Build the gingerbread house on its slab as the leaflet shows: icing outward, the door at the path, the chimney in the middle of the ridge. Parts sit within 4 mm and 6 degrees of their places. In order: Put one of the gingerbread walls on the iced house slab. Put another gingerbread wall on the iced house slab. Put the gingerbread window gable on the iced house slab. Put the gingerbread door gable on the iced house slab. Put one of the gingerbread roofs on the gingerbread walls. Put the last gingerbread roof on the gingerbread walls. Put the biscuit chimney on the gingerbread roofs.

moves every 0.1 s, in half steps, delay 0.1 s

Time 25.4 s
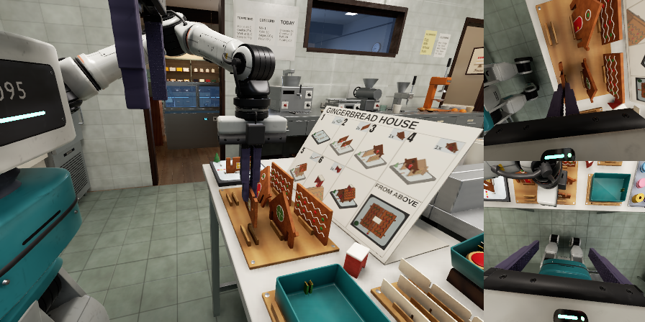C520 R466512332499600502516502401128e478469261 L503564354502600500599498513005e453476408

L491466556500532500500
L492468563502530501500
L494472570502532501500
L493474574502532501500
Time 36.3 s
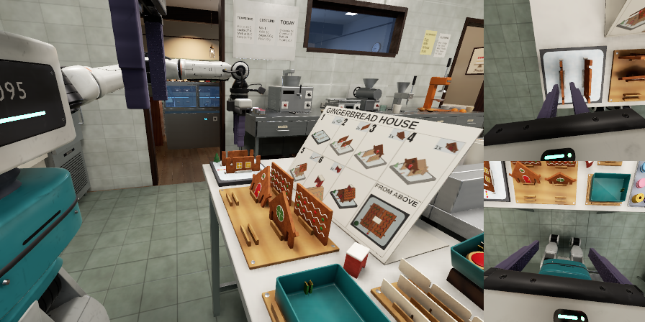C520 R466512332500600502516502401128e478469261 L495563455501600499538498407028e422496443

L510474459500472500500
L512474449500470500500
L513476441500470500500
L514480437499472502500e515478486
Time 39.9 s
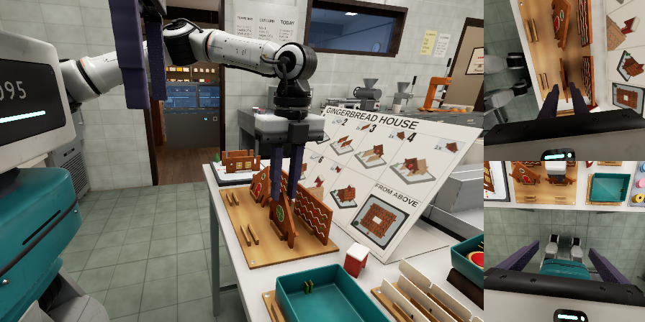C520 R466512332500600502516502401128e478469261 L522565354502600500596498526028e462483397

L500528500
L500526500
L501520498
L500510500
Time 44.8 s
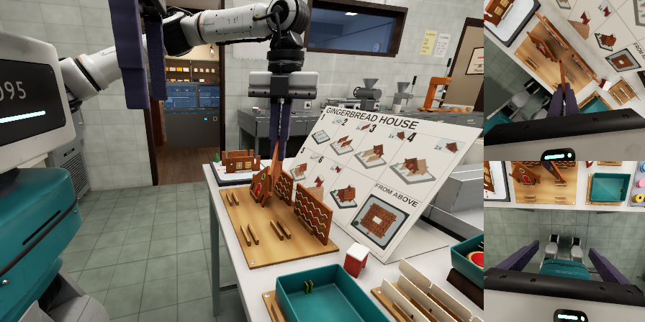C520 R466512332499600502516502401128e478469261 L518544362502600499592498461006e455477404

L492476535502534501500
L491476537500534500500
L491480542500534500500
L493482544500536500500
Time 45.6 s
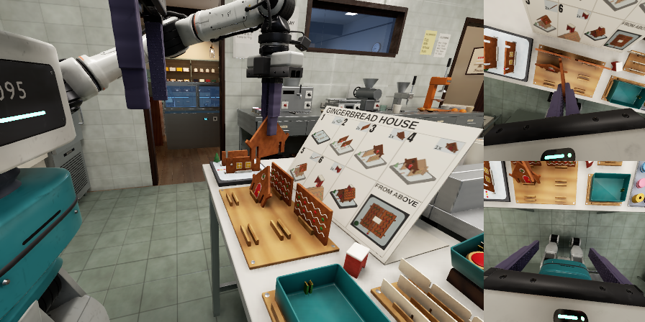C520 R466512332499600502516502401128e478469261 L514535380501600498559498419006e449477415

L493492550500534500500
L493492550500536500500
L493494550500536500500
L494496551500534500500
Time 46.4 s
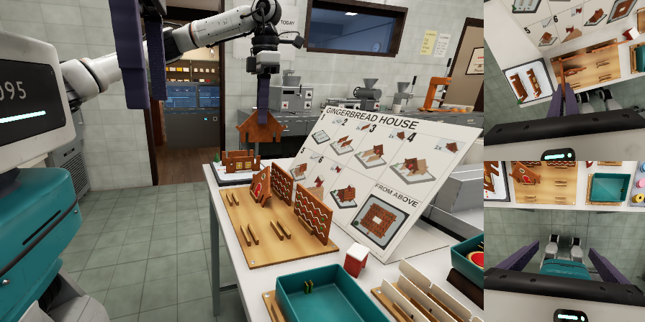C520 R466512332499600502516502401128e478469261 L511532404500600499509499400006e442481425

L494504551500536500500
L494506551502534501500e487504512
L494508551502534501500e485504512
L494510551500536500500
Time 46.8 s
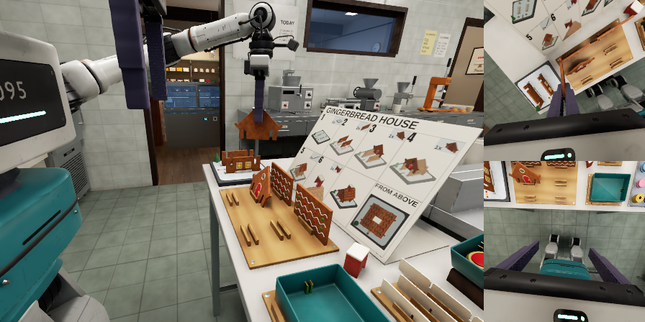C520 R466512332500600502516502401128e478469261 L510533416500600499482499402006e439483428

L496512552500536500500
L499512551500534500500
L498514548500534500500
L496516545502536501500
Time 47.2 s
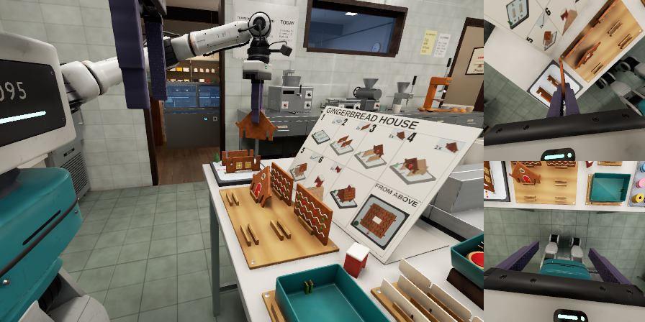C520 R466512332500600502516502401128e478469261 L509536427499600498456498410006e437486431

L496516545502536501500
L499518544500534500500
L500520542501534498500
L499520538501536498500
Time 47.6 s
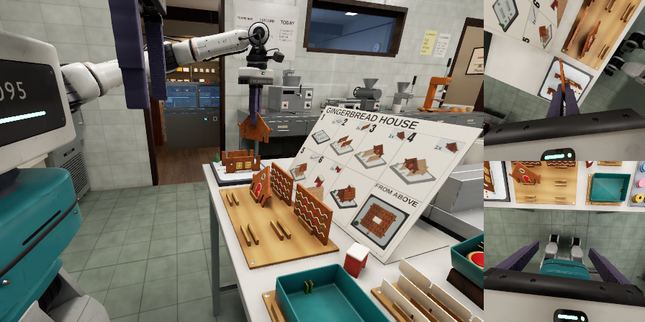C520 R466512332500600502516502401128e478469261 L509540437499600499433498425006e436488433

L498520535500536500500
L497522533500534500500
L497522531502534501500
L497524527502534501500
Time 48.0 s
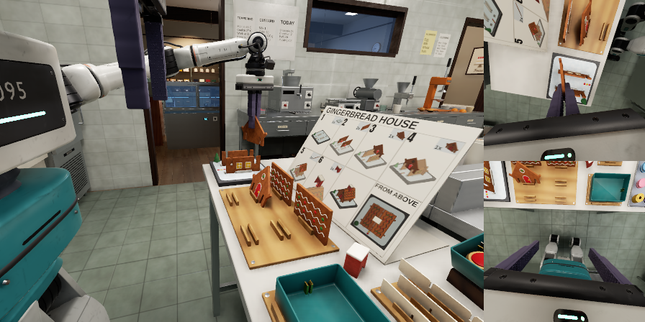C520 R466512332500600502516502401128e478469261 L509545446499600499416499446006e436491434

L500524523500536500500
L501524522500534500500
L500518513500520500500
L501508504
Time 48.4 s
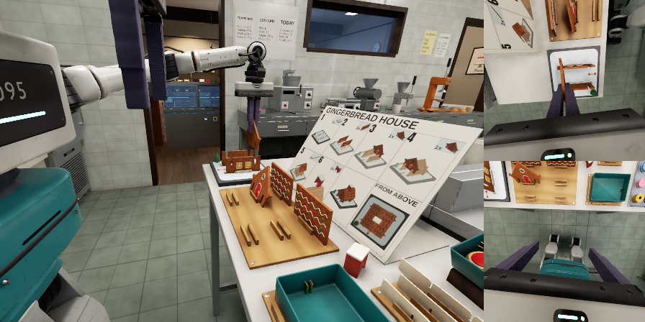C520 R466512332500600502516502401128e478469261 L509550451499600500404498471006e436494435

L500504500
L500504500
L500506500
L500506500
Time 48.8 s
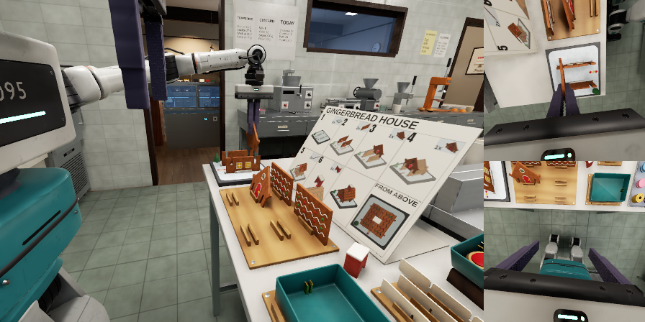C520 R466512332500600502516502401128e478469261 L509552452499600500404499473006e436495435

L500506500
L500506500
hold
hold
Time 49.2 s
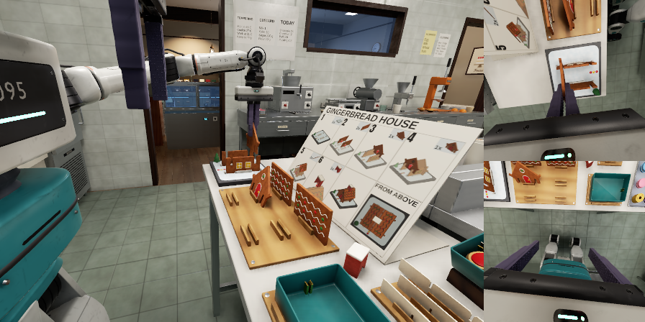C520 R466512332500600502516502401128e478469261 L509553452499600500404499473006e436495435

hold
L500500500
L501504498
L501506498
L498506499
L498506499
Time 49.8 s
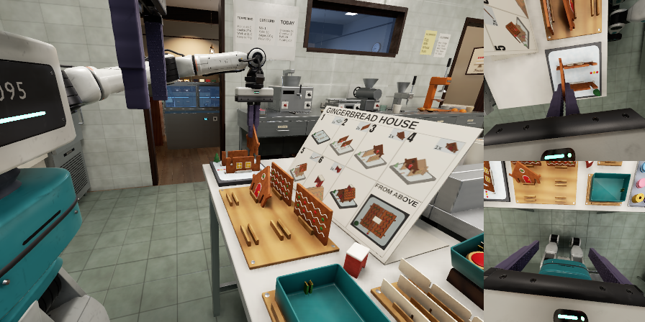C520 R466512332500600502516502401128e478469261 L509554451499600500404499473006e436496435

L498504499
L500504500
L500506500
L500506500
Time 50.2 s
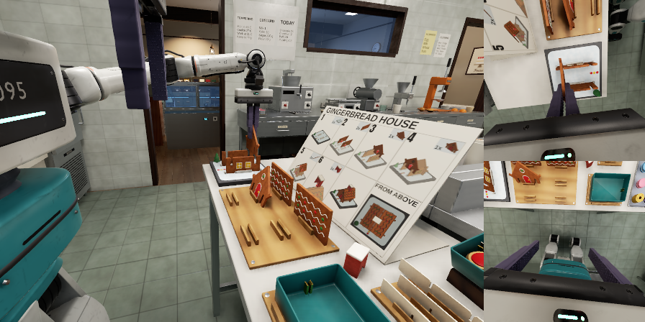C520 R466512332500600502516502401128e478469261 L509555452499600500404499473006e435496436

L500506500
hold
L501504498
L501506498
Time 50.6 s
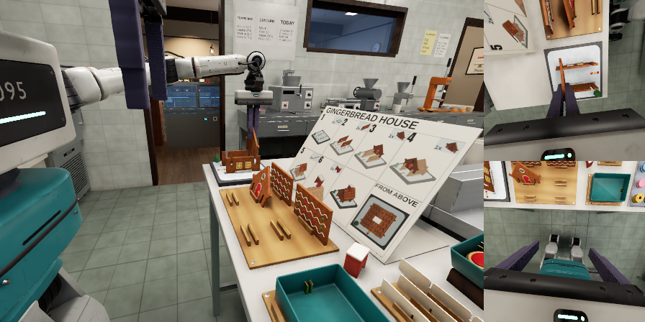C520 R466512332500600502516502401128e478469261 L509556451499600500404499473006e435497436

L500506500
L502504501
L500504500
L500506500
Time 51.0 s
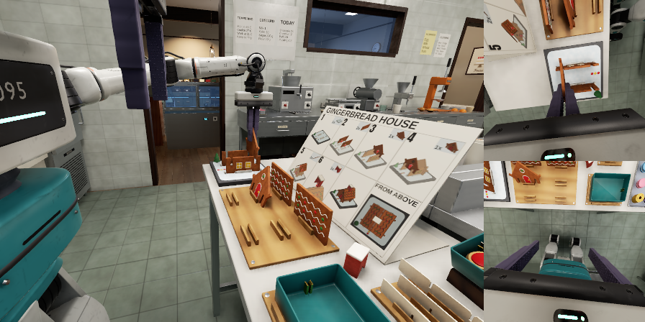C520 R466512332500600502516502401128e478469261 L509558451499600500404499473006e435497436

L500506500
L500506500
L500508500
L500510500
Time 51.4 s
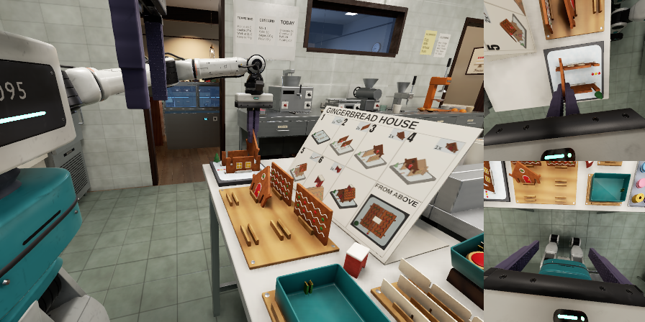C520 R466512332500600502516502401128e478469261 L509559451499600500404499473006e435498436

L500510500
L500510500
L500510500
L500510500
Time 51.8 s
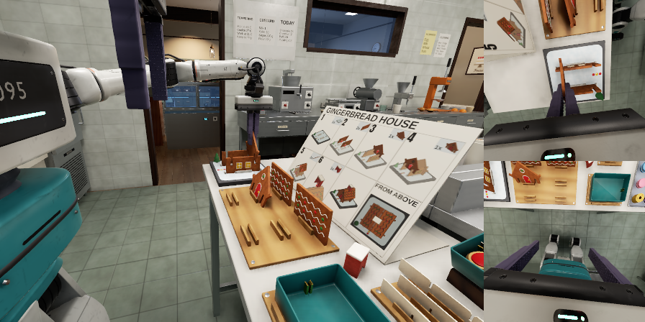C520 R466512332500600502516502401128e478469261 L509561451499600500404499473006e435499437

L500512500
L498512499
L498510499
L500508500
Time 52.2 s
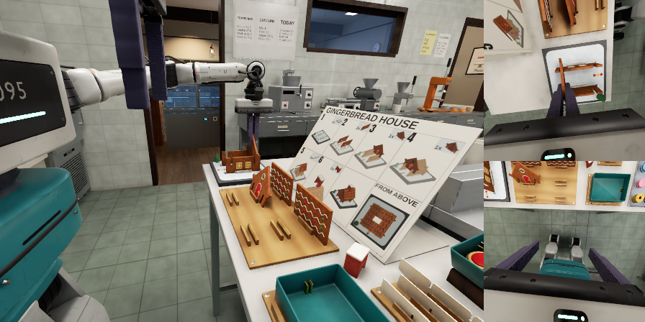C520 R466512332500600502516502401128e478469261 L509564451499600500404499473006e435500437

L500510500
L502510501
L502510501e501496498
L500512500
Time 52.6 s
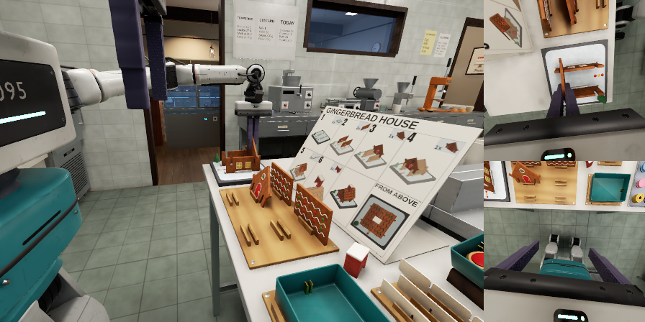C520 R466512332500600502516502401128e478469261 L509566451499600500404499473006e435501437

L500512500
L498512499
L498510499
L500508500
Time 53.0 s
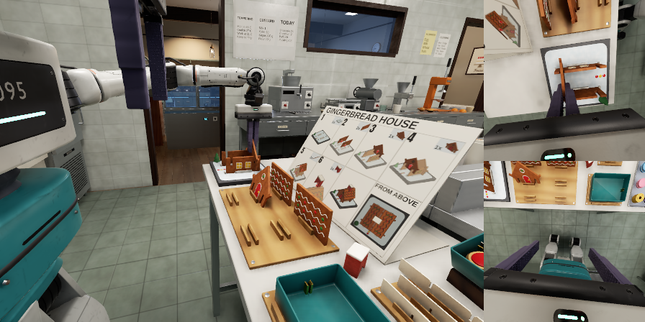C520 R466512332500600502516502401128e478469261 L509569451499600500404499473006e435501437

hold
L500502500
L500502500
L500504500
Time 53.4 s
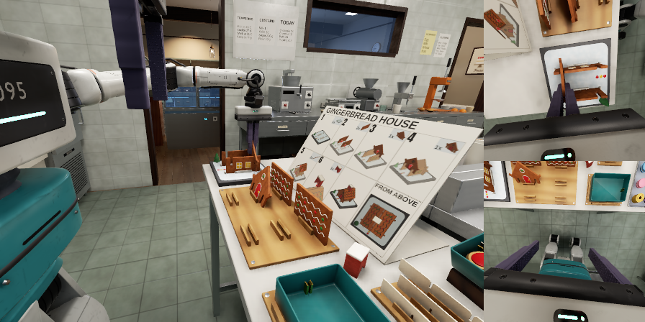C520 R466512332500600502516502401128e478469261 L509570451499600500404499473006e435501437

hold
L500502500
hold
L502502501
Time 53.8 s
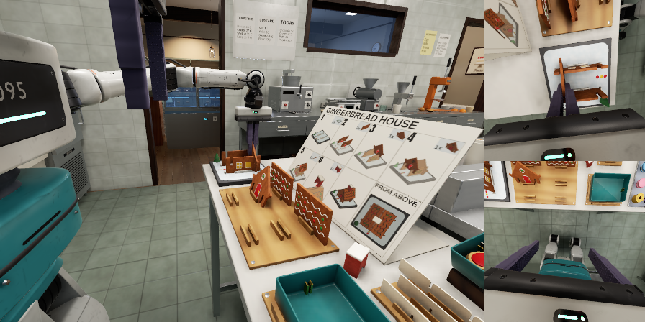C520 R466512332500600502516502401128e478469261 L509571451499600500404499473006e435501437

hold
hold
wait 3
L498500499
hold
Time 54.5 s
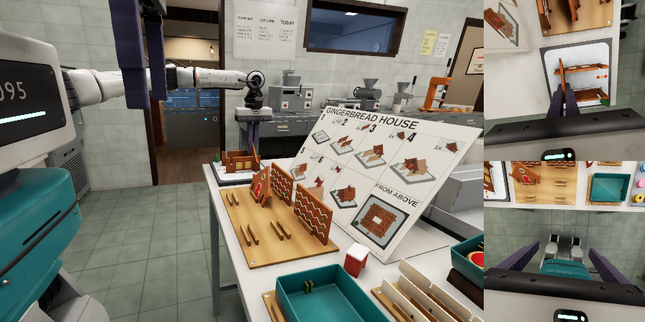C520 R466512332500600502516502401128e478469261 L509571451499600500404499473006e435502437

L500502500
hold
hold
L500502500500500500518
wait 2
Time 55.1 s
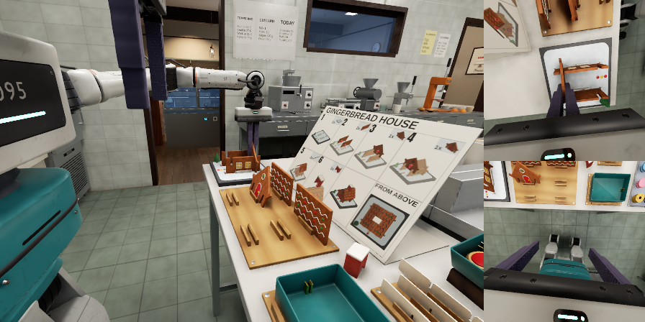C520 R466512332500600502516502401128e478469261 L509571451499600500404499473006e435502437

hold
hold
hold
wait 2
L500484500
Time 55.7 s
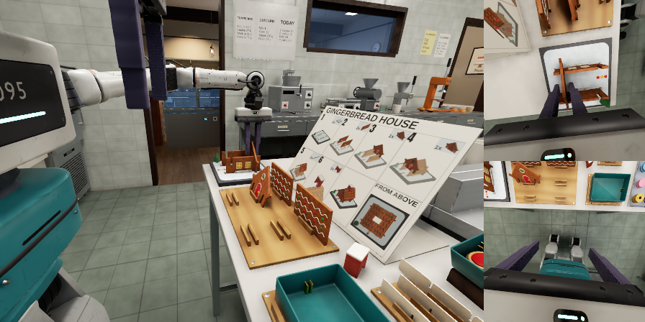C520 R466512332500600502516502401128e478469261 L509571451499600500404499473024e435502437

L500468500
L500462500
L500466500
L501466498
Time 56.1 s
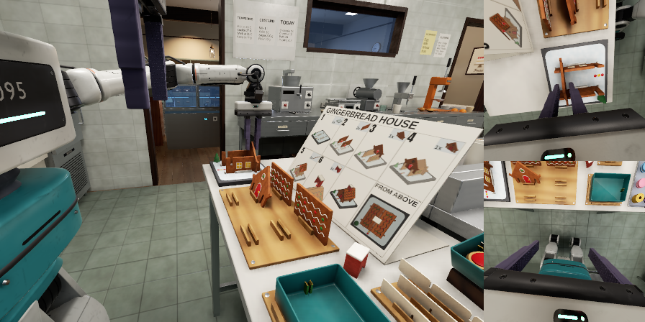C520 R466512332500600502516502401128e478469261 L509565451499600500404499473024e435500437

L501464498
L500464500
L500466500
L501474490498500506500
